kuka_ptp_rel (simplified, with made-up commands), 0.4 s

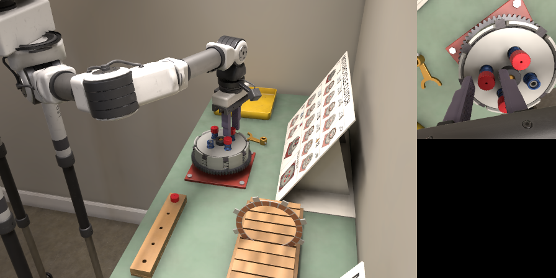R joints 39 103 -91 108 -78 86 91, 697 132 117, 0 0 -100, -37 -93 0, 34. Torso joints 643. Base. Camera 895 -813 685, -23 82 -53, 97 25 -3

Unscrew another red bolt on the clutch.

PTP_REL {A1 -0.26, A2 3.51, A3 -2.69, A4 -0.10, A5 2.52, A6 -3.36, A7 48.98}
GRIP(0.3)
